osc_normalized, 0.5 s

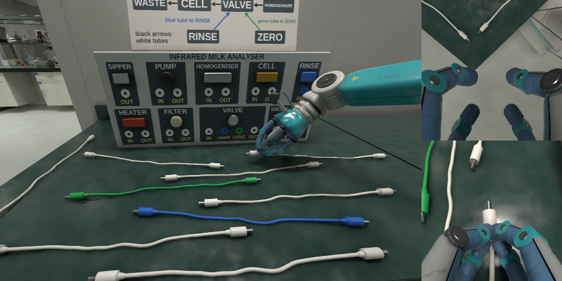R 573 -177 43, 2 71 -71, 70 -51 -50, 1, tips 0 -5 123, 5 0 123, 0 9 123, -11 0 123. L 330 299 342, 0 0 -100, 0 -100 0, 40, tips 0 27 123, 27 0 123, 0 -27 123, -27 0 123. Base. Head -5 26. Camera 169 -7 270, 90 -7 -44, -8 -100 0

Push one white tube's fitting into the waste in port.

[0.000, 0.001, 0.131, 0.000, 0.000, 0.000, 1.00, 0.000, 0.032, -0.021, -0.036, 0.000, -0.029, 0.000, -0.039, -0.031, 0.039, 0.000, -0.026, 0.001, 0.000, -0.004, 0.000, 0.000, 0.000, 0.36, 0.000, 0.000, 0.000, 0.000, 0.000, 0.000, 0.000, 0.000, 0.000, 0.000, 0.000, 0.000, 0.000, 0.000, 0.000, 0.000, 0.000]
